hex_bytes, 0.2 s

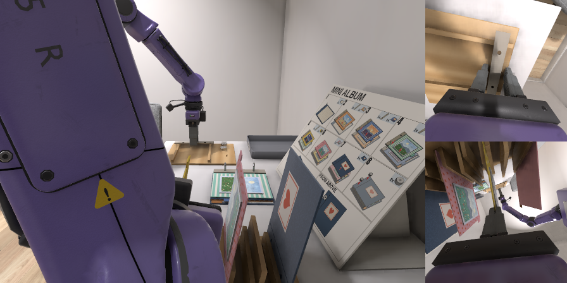R -46 185 312, -4 33 94, -98 -18 2, 1. L -73 320 1033, 0 100 0, 4 0 100, 36. Base. Camera 348, 0 30 95, 100 0 0

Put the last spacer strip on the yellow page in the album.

800800800800800800FFF80080380C8008008009E0800800800
